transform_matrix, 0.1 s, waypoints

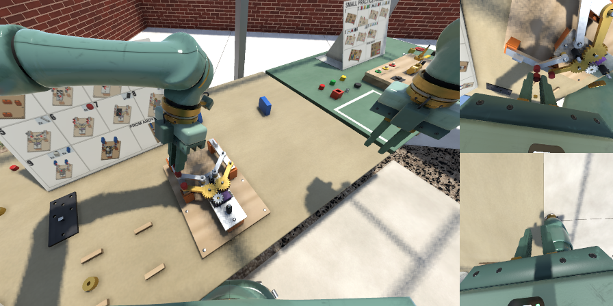R 423 -340 151, 0 0 -100, -76 -65 0, 19. L 409 118 113, -24 26 -93, -72 -70 -1, 15. Base. Camera 183 -2 430, 62 -1 -78, -2 -100 0
right matrix: 0.649 -0.761 0.000 0.423 -0.761 -0.649 0.000 -0.340 0.000 0.000 -1.000 0.151; gripper: 0.019
left matrix: 0.654 -0.716 -0.244 0.409 -0.667 -0.698 0.259 0.118 -0.356 -0.007 -0.935 0.113; gripper: 0.015
base: 0.000 0.000 0.000

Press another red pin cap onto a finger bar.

right matrix: 0.649 -0.761 -0.004 0.423 -0.761 -0.649 -0.003 -0.340 0.000 0.005 -1.000 0.151
left matrix: 0.758 -0.592 -0.273 0.427 -0.556 -0.806 0.202 0.043 -0.339 -0.001 -0.941 0.116; gripper: 0.007
base: 0.000 0.000 -0.001
